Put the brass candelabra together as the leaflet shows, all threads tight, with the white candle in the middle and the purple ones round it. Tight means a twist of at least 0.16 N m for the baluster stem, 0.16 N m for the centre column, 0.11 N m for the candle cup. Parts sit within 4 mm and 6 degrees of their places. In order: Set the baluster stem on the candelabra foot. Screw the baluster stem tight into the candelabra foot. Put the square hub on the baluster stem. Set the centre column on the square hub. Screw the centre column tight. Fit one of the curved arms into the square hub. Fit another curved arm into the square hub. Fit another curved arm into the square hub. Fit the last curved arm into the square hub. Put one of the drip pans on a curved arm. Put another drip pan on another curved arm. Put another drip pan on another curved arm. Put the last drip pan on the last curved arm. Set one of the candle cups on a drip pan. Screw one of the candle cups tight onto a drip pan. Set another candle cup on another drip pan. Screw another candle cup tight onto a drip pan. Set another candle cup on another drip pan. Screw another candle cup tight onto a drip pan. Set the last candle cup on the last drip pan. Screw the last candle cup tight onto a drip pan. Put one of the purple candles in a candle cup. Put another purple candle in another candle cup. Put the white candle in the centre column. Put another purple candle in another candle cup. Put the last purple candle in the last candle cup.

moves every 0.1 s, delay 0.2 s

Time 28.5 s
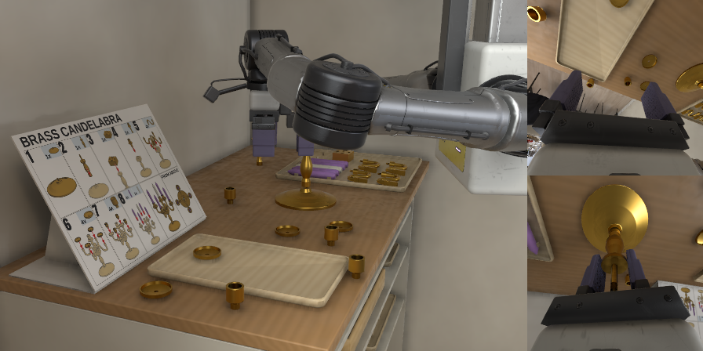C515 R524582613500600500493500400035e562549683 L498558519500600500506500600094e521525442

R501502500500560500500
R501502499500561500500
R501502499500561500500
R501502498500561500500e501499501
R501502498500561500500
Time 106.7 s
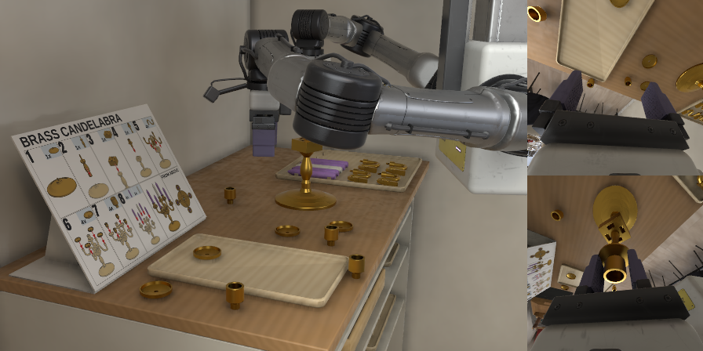C515 R525548613500600500595500532038e567511682 L498558519500600500506500600094e521525442

Re500493501 Le500495499
Re500494501 Le500495499
Re499492501 Le500493499
Re499492502 Le500494499
Re499491502 Le500493499
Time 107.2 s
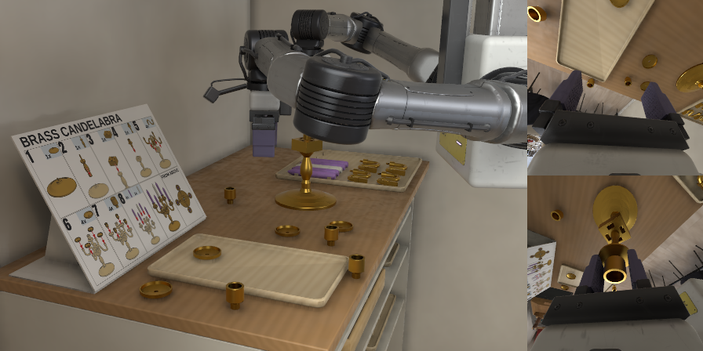C515 R525548613500600500595500532038e567508683 L498558519500600500506500600094e521523442

R500501500e499491501 Le500493499
Re499491501 Le500492499
Re499490501 Le500492499
Re498490501 Le500492499
Re498490502 Le500492499
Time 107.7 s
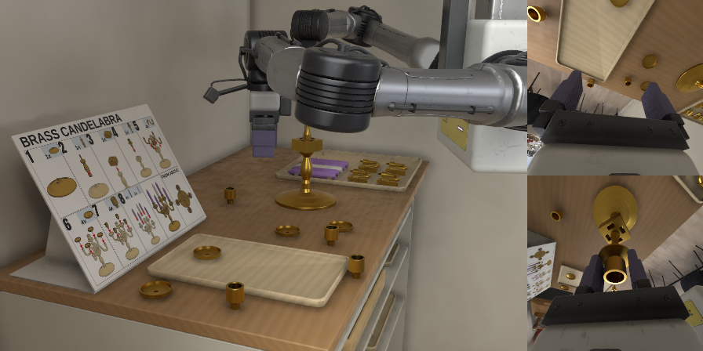C515 R525549613500600500595500532038e567504683 L498559519500600500506500600094e521520441

Re498488501 Le500490499
Re498488501 Le500491499
Re498488501 Le500491500
Re498488501 Le500490500
Re498488501 Le500490500
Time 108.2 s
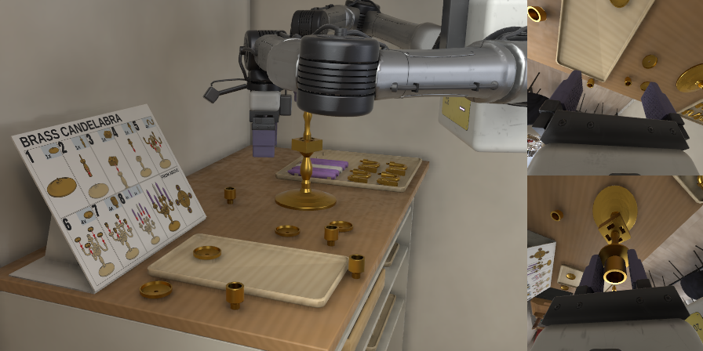C515 R525549613500600500595500533038e566498684 L498559519500600500506500600094e521515441

Re498488501 Le501491500
Re497488500 Le500490500
Re497488500 Le500490500
Re497488500 Le500490501
Re497488500 Le501490501
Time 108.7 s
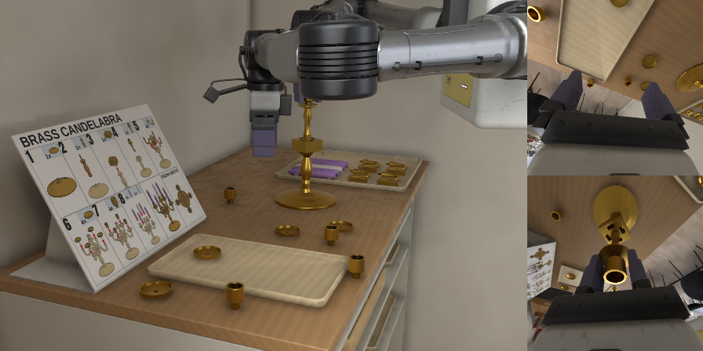C515 R525549613500600500595500532038e564491684 L498559519500600500506500600094e521510441

Re497487499 Le501489501
Re497488499 Le501490501
Re497488499 Le501490501
Re497488499 Le501490501
Re497488499 Le501490501
